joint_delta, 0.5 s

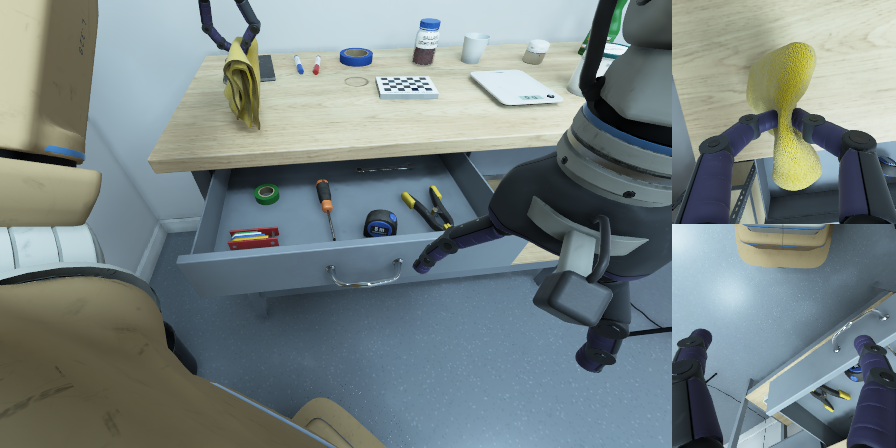R joints 139 -10 -89 87 -84 44 100, 283 12 258, 0 0 -100, 0 100 0, 126, tips 0 -74 146, 0 74 147. L joints 143 21 128 47 55 62 -45, 477 599 319, 24 19 -95, 63 -78 0, 5, tips 0 12 144, 0 -10 143. Torso joints 376. Camera 97 52 496, 53 42 -74, 62 -79 0

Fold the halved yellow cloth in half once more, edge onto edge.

L503507505491497512498495t500479489i500528483
